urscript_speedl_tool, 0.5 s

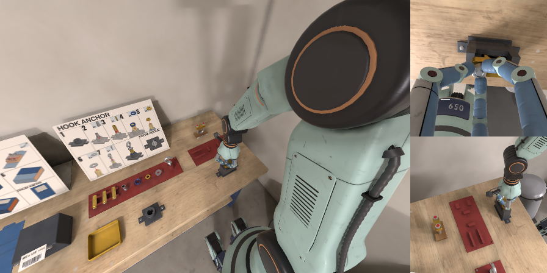R 101 578 342, 0 100 0, 100 0 9, 14, tips 0 -14 145, 15 5 146, -11 10 145. Base. Camera 675, 0 75 66, 100 0 0

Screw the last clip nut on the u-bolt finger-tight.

speedl(in_tool([0.000, 0.000, 0.000, 0.00, 0.00, -0.06]), a=5)
rq_move(253)
set_thumb([0.000, -0.033, 0.017])
set_index([0.051, 0.016, 0.028])
set_middle([-0.035, 0.035, 0.026])
set_base([0.000, 0.000, 0.000])
